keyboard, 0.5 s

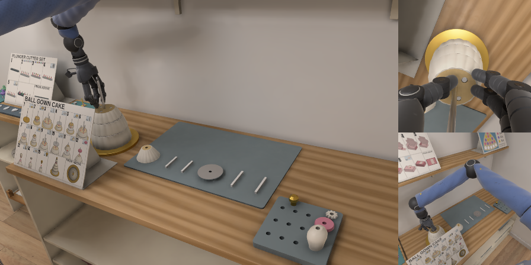R -496 591 1413, 12 99 4, 9 -5 99, 22, tips 0 -23 177, 15 21 178, -15 22 178. Base. Camera 788, -5 49 87, 100 10 0

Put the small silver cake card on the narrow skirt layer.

> d1 r26 s1 x1
